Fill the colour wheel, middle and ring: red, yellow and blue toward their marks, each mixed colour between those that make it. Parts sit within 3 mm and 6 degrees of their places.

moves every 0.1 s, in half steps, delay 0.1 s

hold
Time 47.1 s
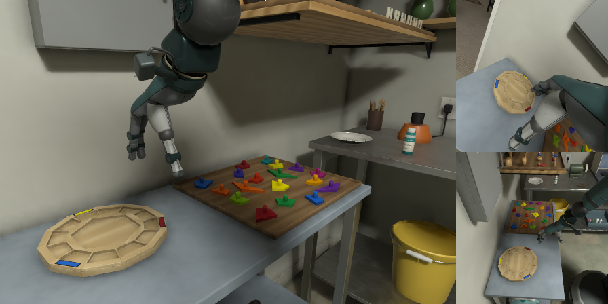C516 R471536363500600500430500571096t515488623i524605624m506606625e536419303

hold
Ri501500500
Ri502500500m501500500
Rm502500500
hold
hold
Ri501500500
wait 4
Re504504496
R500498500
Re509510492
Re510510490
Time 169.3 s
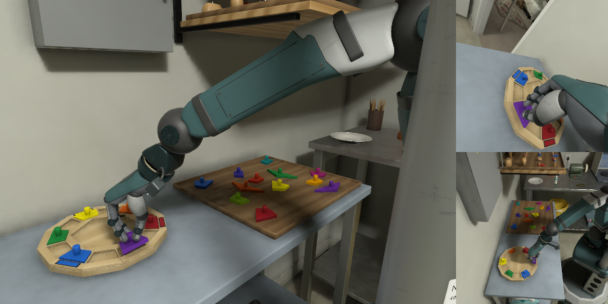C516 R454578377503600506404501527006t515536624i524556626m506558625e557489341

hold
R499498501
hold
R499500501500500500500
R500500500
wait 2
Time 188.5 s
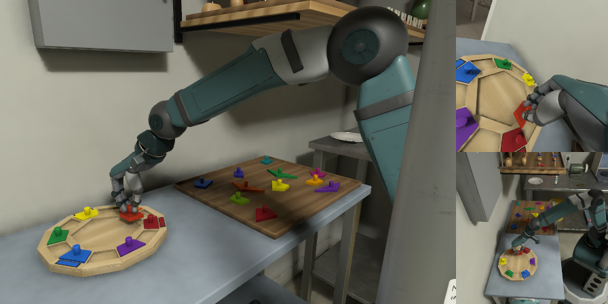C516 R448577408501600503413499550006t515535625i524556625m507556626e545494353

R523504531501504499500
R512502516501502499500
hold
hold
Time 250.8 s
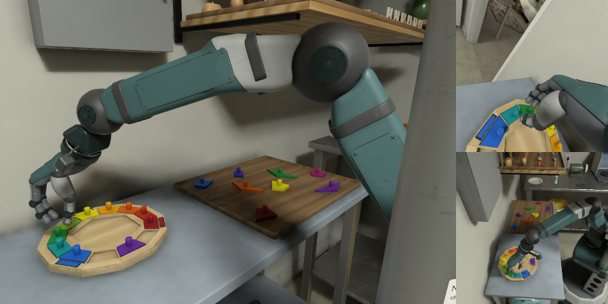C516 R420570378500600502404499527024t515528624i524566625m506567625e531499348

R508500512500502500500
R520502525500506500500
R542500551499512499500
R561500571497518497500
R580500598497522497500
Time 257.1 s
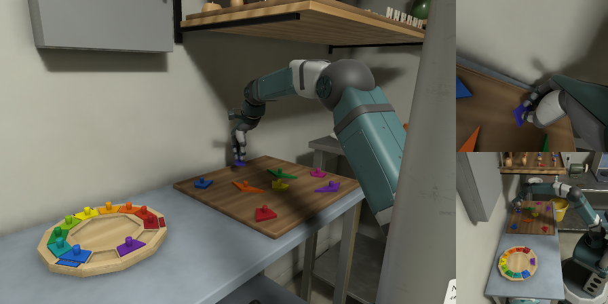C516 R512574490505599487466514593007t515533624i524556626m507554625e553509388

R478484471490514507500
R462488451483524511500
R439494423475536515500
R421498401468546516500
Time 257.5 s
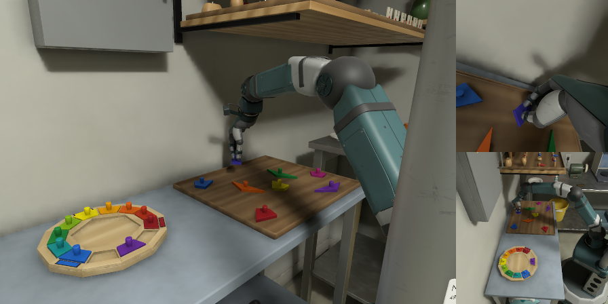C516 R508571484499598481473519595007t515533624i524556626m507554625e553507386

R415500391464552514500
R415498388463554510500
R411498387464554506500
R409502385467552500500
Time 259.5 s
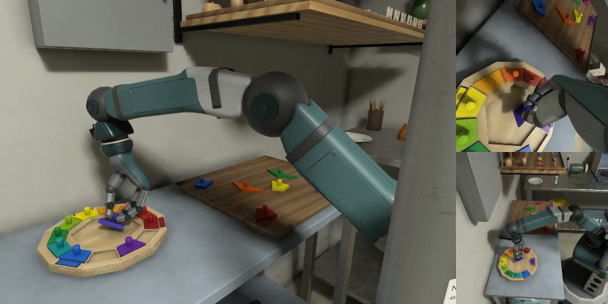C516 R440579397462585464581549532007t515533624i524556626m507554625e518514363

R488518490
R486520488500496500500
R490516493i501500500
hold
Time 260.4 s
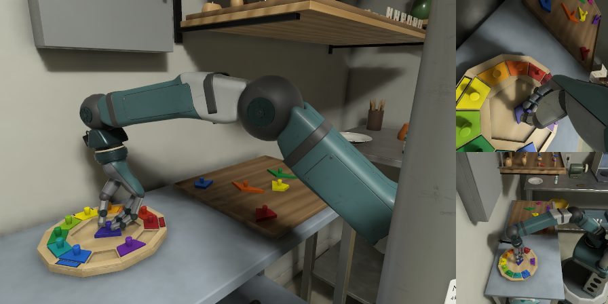C516 R438582395463585463580549534010t515528625i523552624m507554625e516515362

R500480500t500493499i501512500m500512500
R499474501500498503500t500496500i500512501
R499474501500486506500t500501500i500509501
R500476503500472511500t500504500i500504501m500503501
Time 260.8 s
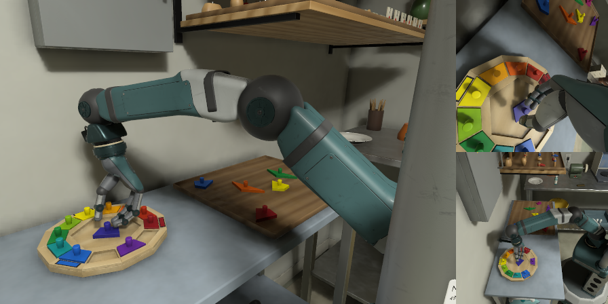C516 R437579394463585463580550535025t515523625i524562624m507563625e516515362

R500486503502454520500
R499494501505440526500
R499498501507428529500i500501500
R497498500513420529500
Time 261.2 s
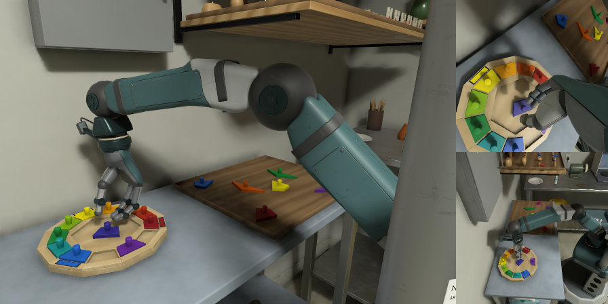C516 R437576394465581453559558556024t515527625i524565625m507567625e521510361

R497498500517418527500
R496498498522418526500
R496498498526416525500
R497496497530416521500
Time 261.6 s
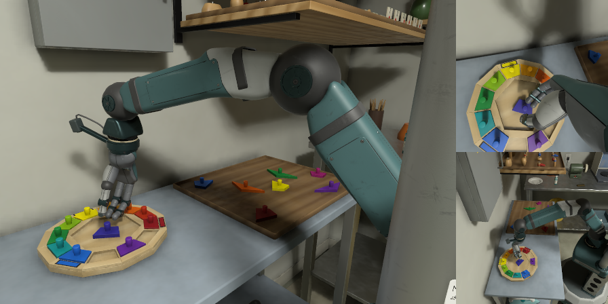C516 R437576394480581446507557582025t515527625i524566625m507567625e528504358

R499496496535418520500
R497498494538418517500
R496498493542420516500
R497498491545422513500
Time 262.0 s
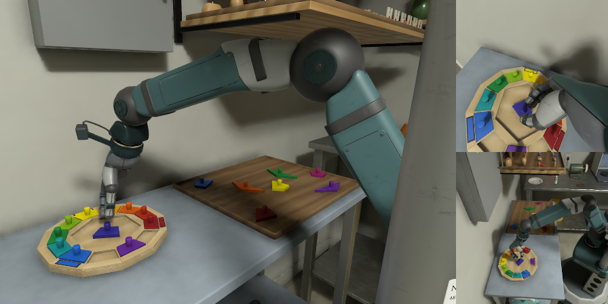C516 R437575394498593463445530578025t515527625i524566625m507567625e535499354

R497498491545428510500
R500498492541440508500
R499500493531458507500
R500500494520474504500
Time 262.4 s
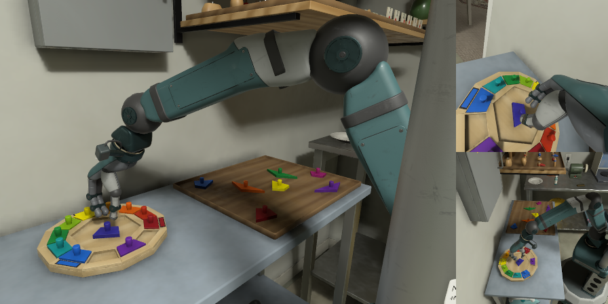C516 R437575394502600493413506549025t515527625i524566625m507567625e540496351

R500500497510486502500
hold
R500500500500500500500
hold
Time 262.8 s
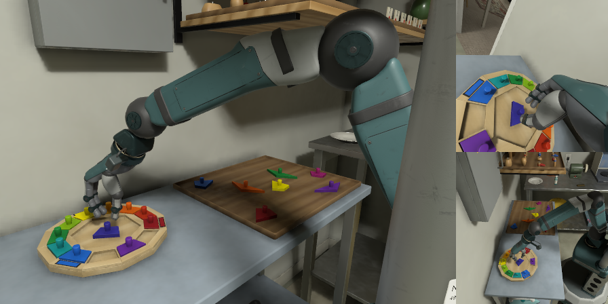C516 R437575393501600500409501541025t515527625i524566625m507567625e540495350

R500504500
R500516497
R497530494
R497534494
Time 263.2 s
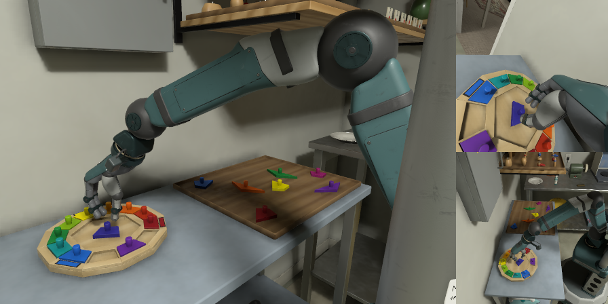C516 R437577393501600499409502541025t515527625i524566625m507567625e539496350

R497526497
hold
R500504500
hold
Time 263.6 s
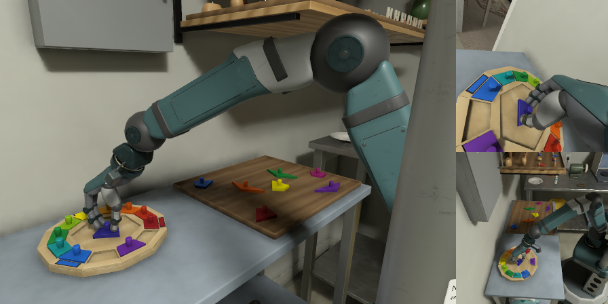C516 R436582393501600499409502541025t515527625i524566625m507567625e538496351

Rt500506500i500495500m500495500
hold
R501498499t500506500i500495500m500494500
Rt500505500i500495500m500494500
Rt500505500i500495500m500494500
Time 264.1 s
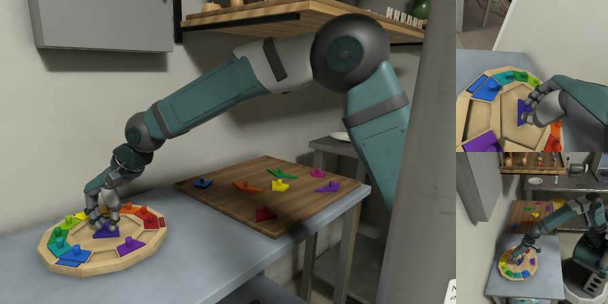C516 R436582392501600499409502541013t515533625i524561625m507561626e538496351

Rt500505500i500495500m500494500
Rt500500499i500495500m500499500
Rt500500499i500495500m499500499
Rt500503499i500496500m499497499
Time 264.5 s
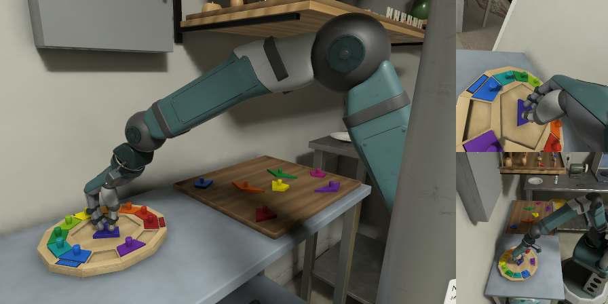C516 R436582392501600499409502541008t515534625i524555626m507558626e538496351

Rt500508498i500499499m500495498
hold
hold
R500496500t500506499
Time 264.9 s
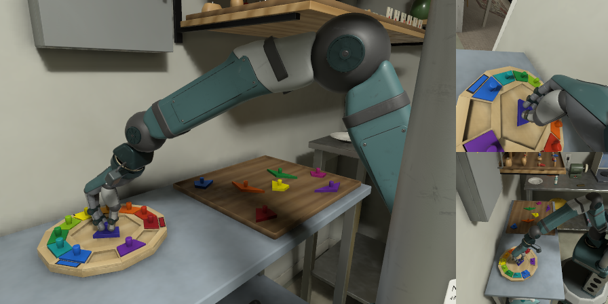C516 R436582392501600499409502541005t516535624i524554625m507557626e538496351

R500490500
R502484496500498500500
R503478486500496500500
R510480466501492501500
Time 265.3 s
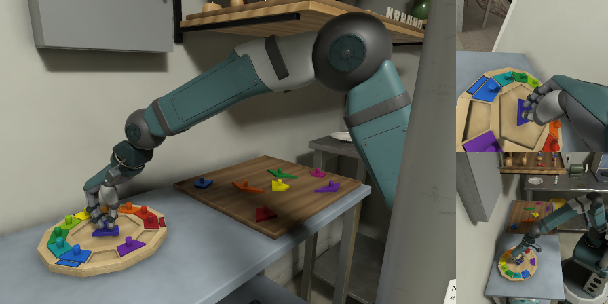C516 R436580392501600499409502541005t516536625i524554625m507557626e539496350

R515488442501488501500
R520496424501484501500
R523502413503482500500
R521504423501484501500
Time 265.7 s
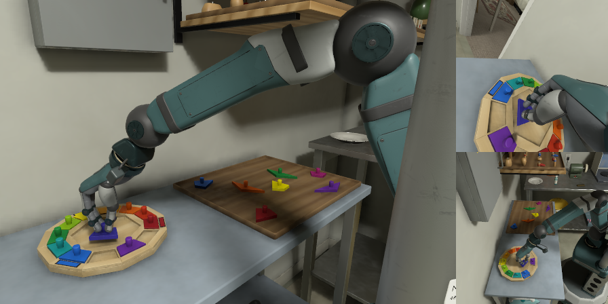C516 R439577382501600501406500534005t516536625i524554625m507557626e544493346

R516504441501488501500
R508502465
hold
R499500493
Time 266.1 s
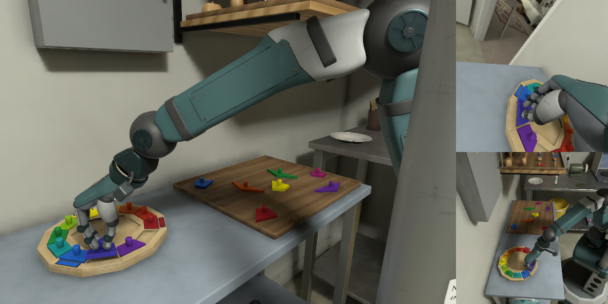C516 R443578370500600502403499526005t516536625i524554625m507557626e549491342

hold
hold
R500498500500500500500
R500500500500498500500
R501504499504494499500
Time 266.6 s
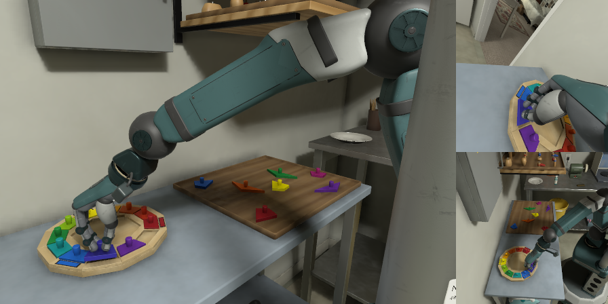C516 R442578370500600502403499526005t516536625i524554625m507557626e549491342

R504510499506492497500
R504512499504494499500
R501512501
R500508503
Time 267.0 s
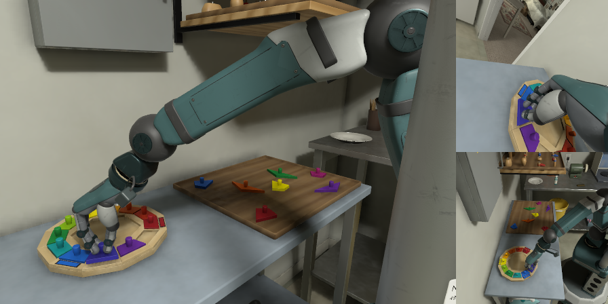C516 R443580369500600505402499522005t516536625i524554625m507557626e549491342

R498504507
R498502513500502500500
R495502515
R497502514500502500500
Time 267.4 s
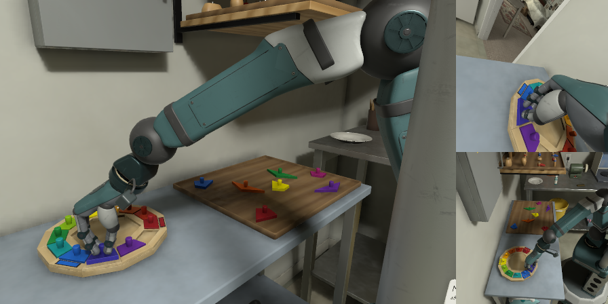C516 R443581371500600505403499522005t516536625i524554625m507557626e548491343

R498500510500502500500
R500502506
R500506503
R500508503
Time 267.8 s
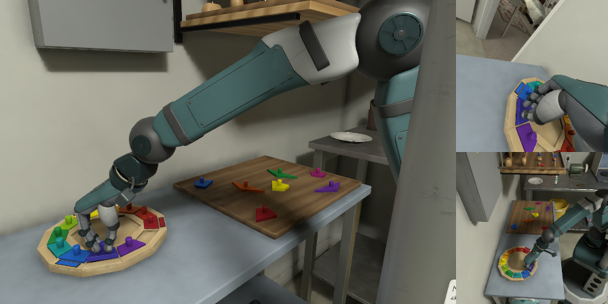C516 R442581373501600505403499523005t516536625i524554625m507557626e547492343

hold
R500504503
hold
Rt499504499m499498500
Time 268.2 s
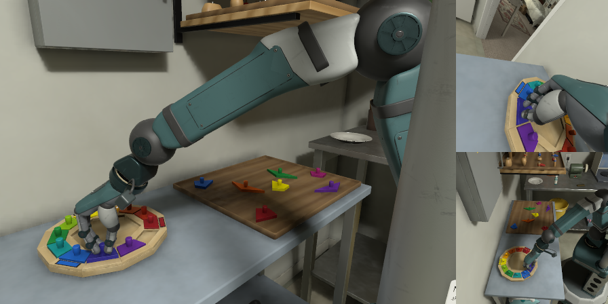C516 R442582372500600505403499523005t516536625i524555625m507557626e547492343

Rt500501500i500499500m500499500
Rt500499500i500501500m500501500
Rt500497500i500503500m501503500
Rt500495500i500505500m500506500
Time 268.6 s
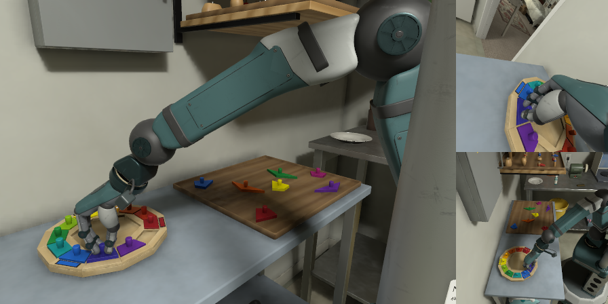C516 R442582373501600505403499523008t517534625i525556626m507557626e547492343

Rt499491499i501511499m500509499
Rt499493499i499510500
Rt499497499i499506500
Ri499501500m499501500
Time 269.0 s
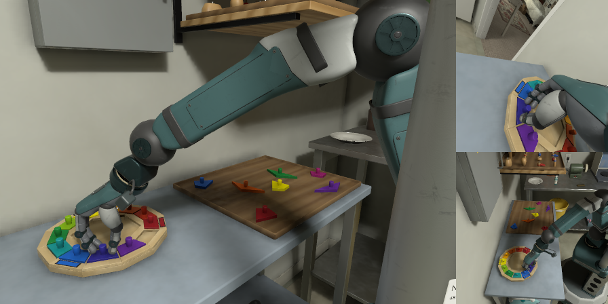C516 R442582373501600505403499523025t516526624i524567625m507566625e547492343

Ri500499500
R500498500
R500496500t500501500
R500492500
R501476501
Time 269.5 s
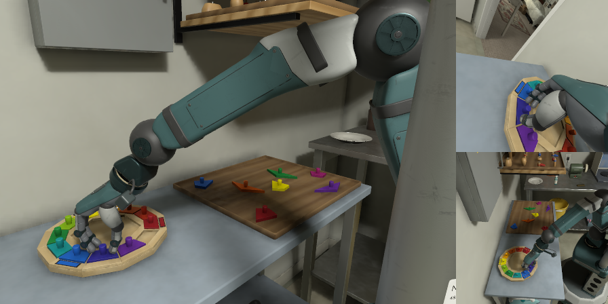C516 R442582373500600505403499523025t516527624i524566625m506566625e547492343

R501460501
R503446503
R505446506500502500500
R504462504
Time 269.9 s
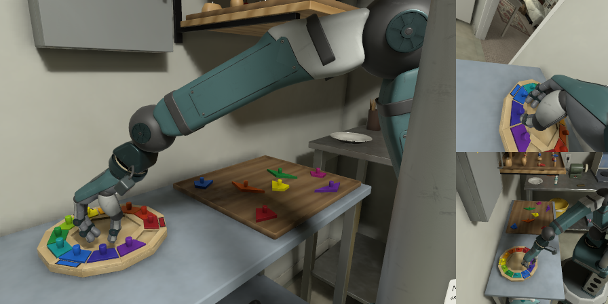C516 R442573373500600505403499524024t516527624i524566625m506566625e551490342

hold
hold
hold
R512500510500502500500
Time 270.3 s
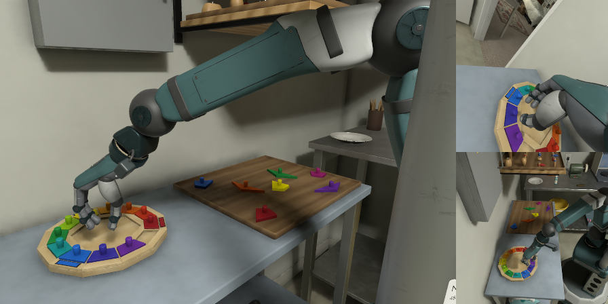C516 R443570374500600505403499524024t516527624i524566625m506566625e552490342

R527502524499506499500
R551504546499514499500
R573506563497520497500
R592500581497526497500
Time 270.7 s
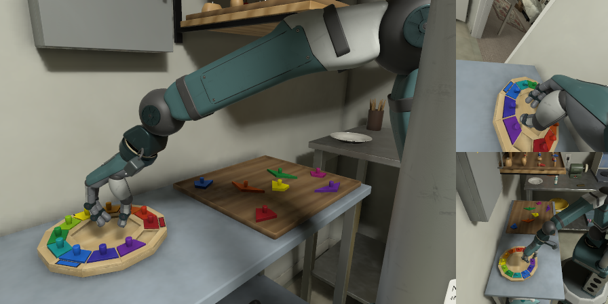C516 R450571380501600504405500531024t516527624i524566625m506566625e557489342

R606496593497530497500
R611498602497534497500
R617500607497536497500
R622500608497538497500
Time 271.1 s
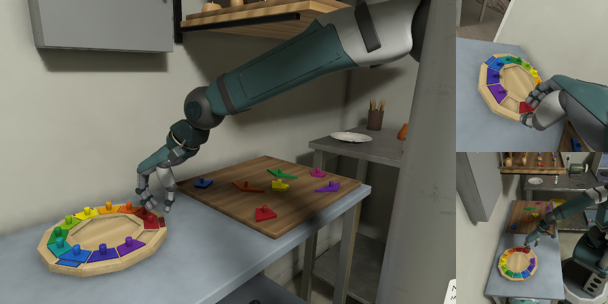C516 R467570395503600502412502548024t516527624i524566625m506566625e564488340

R625498605497538497500
R626498609497540497500
R625498613497540497500
R626498612497540497500
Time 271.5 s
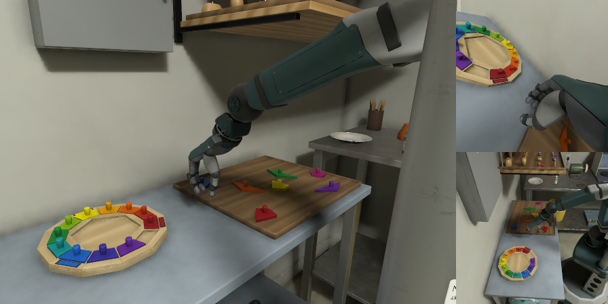C516 R494570417505600498431505572024t516527624i524566625m506566625e570487339

R629498606497540497500
R631498605497538497500
R632498606497538497500
R629498606497536497500
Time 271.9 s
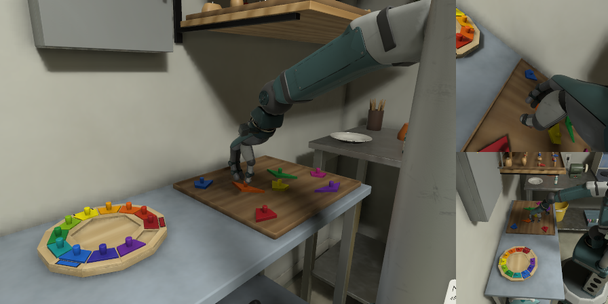C516 R518570438505600494453508588024t516527624i524566625m506566625e569488343

R628498602497536497500
R628500605499534499500
R628502608499532499500
R625500605497532500500
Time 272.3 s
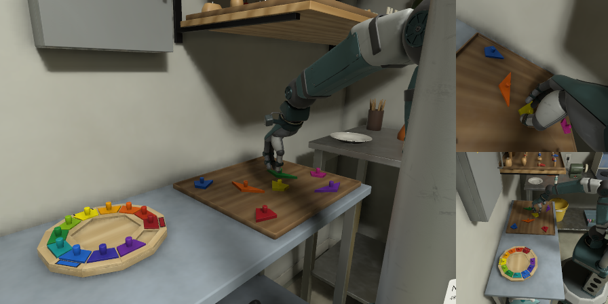C516 R538569455504600491474510596024t516527624i524566625m506566625e569489351

R621496603497530500500
R622494602497528500500
R621498600497524500500
R607504586499520499500
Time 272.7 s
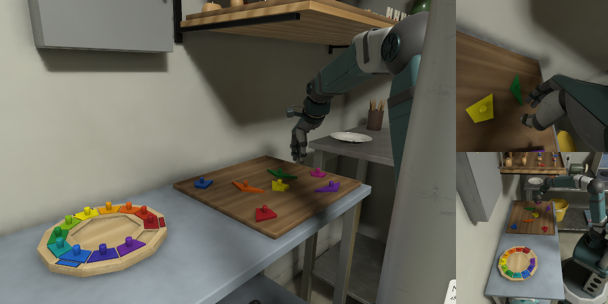C516 R564569478501599487496513599024t516527624i524566625m506566625e572496372

R584510564500516500500
R555510539500510500500
R532508520
R515504508501502499500
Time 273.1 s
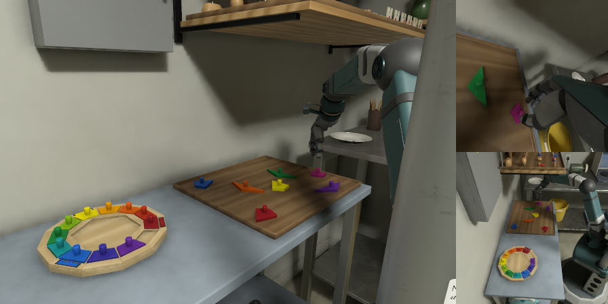C516 R578570489499599485506515599024t516527624i524566625m506566625e576501381

hold
hold
hold
R500524500
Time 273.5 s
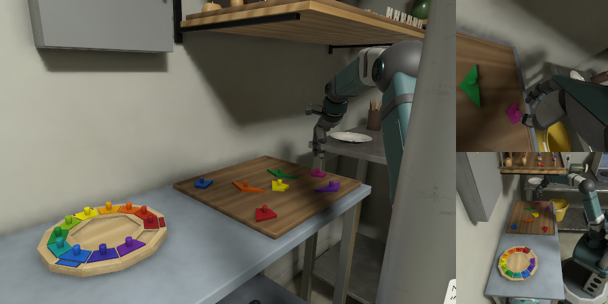C516 R580571490499599486507514599024t516527624i524566625m506566625e576501382

R500548500
R500558497
R499548496
R499538496
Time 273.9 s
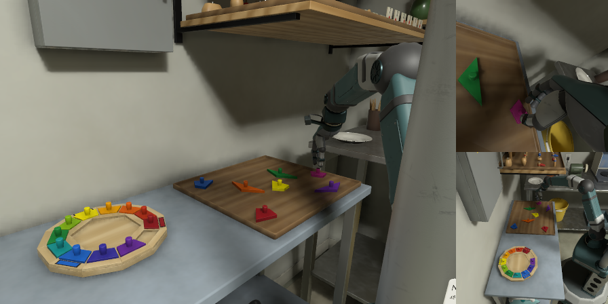C516 R580580490499599486507514599024t516527624i524566625m506566625e576502383

R499530499
R500516500500500500500
hold
hold
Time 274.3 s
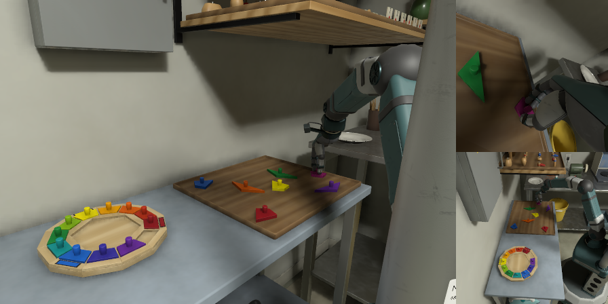C516 R579584490499599486507514599024t516527624i524566625m506566625e576503384

Rt500504500i500496500m500495500
R500502497
Ri500496500m500495500
Rt499503500i500496500m500495500
Rt499503500i500496500m500495500
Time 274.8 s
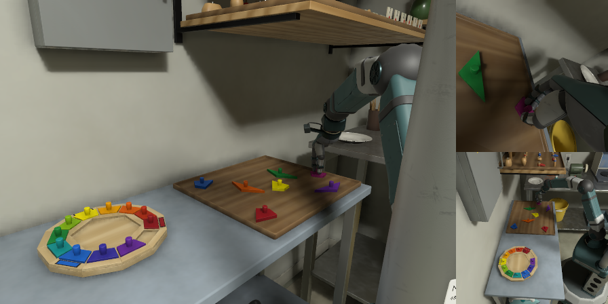C516 R579584490499599486507514599014t515532624i524561625m506560625e576502384

Rt500503500i500496500m500495500
Rt500504500i500496500m500495500
Rt500504500i500496500m500495500
Rt500501500i499500500m500499499
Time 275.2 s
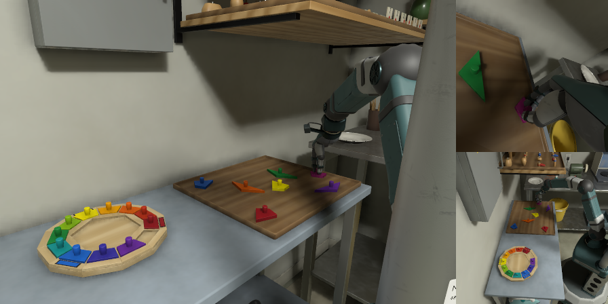C516 R579584490499599486507514599007t515534625i524557625m506555626e576502384

Rt500503499i499500500m500499499
hold
R500502500
Ri500499499
hold
R500500500
R500492500
R501478501
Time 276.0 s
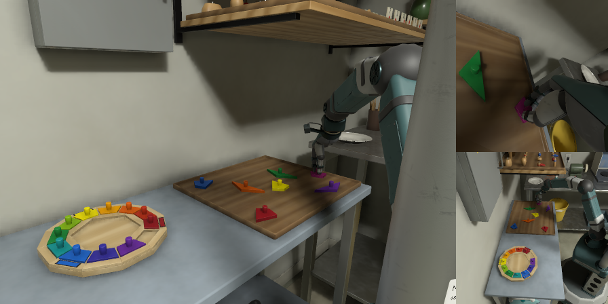C516 R579584489499599486507514599007t515534624i524557625m506555625e576502384

R500464503
R500458503
R501460501
R503470500
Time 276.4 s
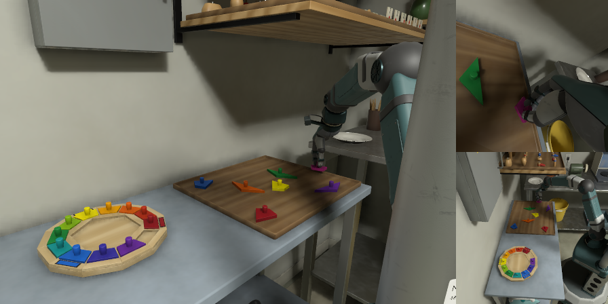C516 R579576490499599486507514599007t515535624i524557625m506555625e576501382

R501484501
hold
R500500500
hold
R499494499
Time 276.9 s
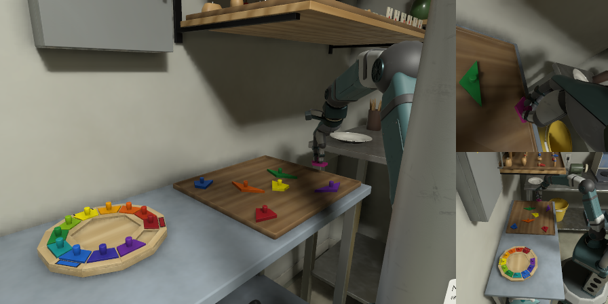C516 R580574490499599486507514599007t515535624i524557625m506555625e576501382

R497484497
R486478488498504504500
R468480475495510510500
R442488458491518514500
